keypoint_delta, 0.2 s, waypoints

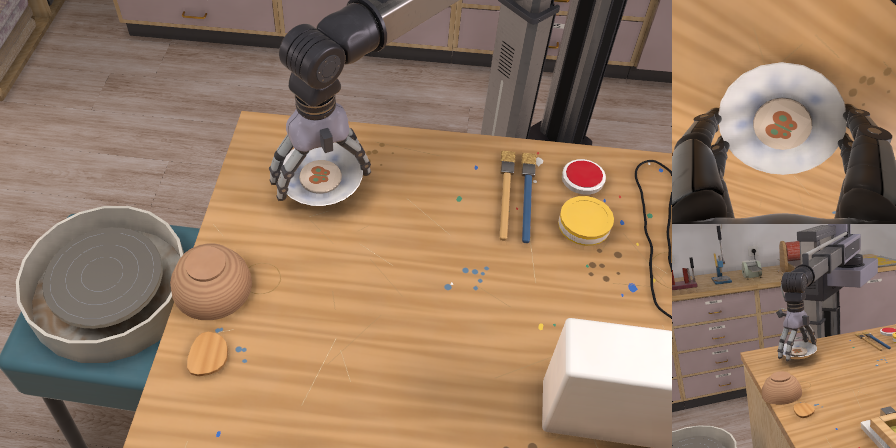R -60 968 854, 0 100 0, 94 0 34, 126, tips 18 -74 146, 18 71 147, -18 71 147, -18 -74 146. Camera 1007, -3 79 61, 100 4 0

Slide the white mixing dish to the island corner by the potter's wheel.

R491500521510500504488500496t499515504i501479505m501478505r501524506
